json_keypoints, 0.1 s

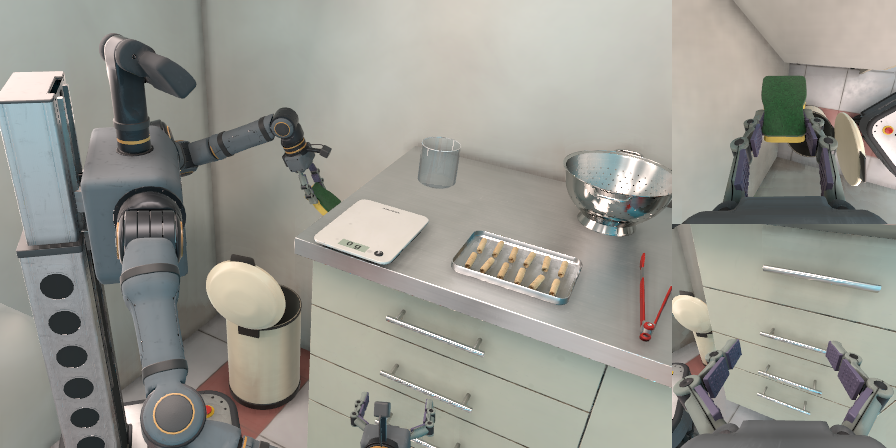R 481 -389 720, 49 87 -7, 87 -48 13, 106. L 504 361 780, 40 -1 -92, -57 -79 -24, 47. Camera 123 -1144 1543, 25 84 -49, 96 -26 5
{"right": {"points": [422.1, -493.2, 728.0, 426.7, -358.8, 711.4, 535.9, -419.4, 727.6]}, "left": {"points": [456.0, 362.2, 890.0, 485.1, 334.5, 772.1, 523.0, 387.3, 788.0]}}

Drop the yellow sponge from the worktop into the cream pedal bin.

{"right": {"points": [422.2, -493.2, 728.0, 426.8, -358.8, 711.3, 535.9, -419.5, 727.6]}, "left": {"points": [440.9, 374.2, 832.4, 461.7, 352.7, 711.6, 499.9, 403.7, 726.9]}}
